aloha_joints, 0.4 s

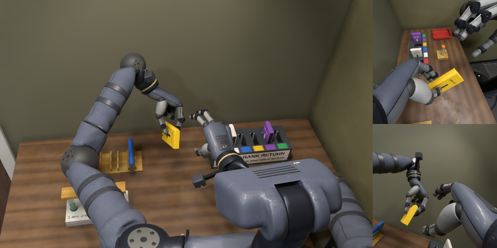R joints 68 4 -73 127 -7 -90 77, 447 154 299, 61 48 -63, 64 15 75, 78, tips 15 0 124, 24 93 125, 6 93 125, -10 40 66, -22 39 60. L joints 76 43 -51 73 112 -106 -15, 513 237 231, -55 -9 -83, -41 89 18, 10, tips 15 -36 123, 23 -60 125, 7 -60 124, -10 -42 56, -22 -41 51. Torso joints 680. Camera -240 132 1039, 70 5 -72, 11 -99 4
[1.328, 0.758, -0.887, 1.271, 1.949, -1.851, -0.257, 0.10, 0.015, -0.036, 0.123, 0.023, -0.060, 0.125, 0.007, -0.060, 0.124, -0.010, -0.042, 0.056, -0.022, -0.041, 0.051, 1.185, 0.069, -1.271, 2.214, -0.116, -1.574, 1.349, 0.81, 0.015, 0.000, 0.124, 0.024, 0.093, 0.125, 0.006, 0.093, 0.125, -0.010, 0.040, 0.066, -0.022, 0.039, 0.060, 0.680]

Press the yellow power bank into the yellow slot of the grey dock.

[1.362, 0.688, -0.906, 1.252, 2.011, -1.859, -0.078, 0.00, 0.020, -0.068, 0.106, 0.020, -0.040, 0.117, 0.005, -0.044, 0.116, -0.010, -0.042, 0.056, -0.021, -0.041, 0.051, 1.174, 0.040, -1.297, 2.191, -0.165, -1.603, 1.368, 0.81, 0.015, 0.000, 0.124, 0.024, 0.093, 0.125, 0.007, 0.093, 0.125, -0.010, 0.040, 0.066, -0.021, 0.039, 0.060, 0.679]
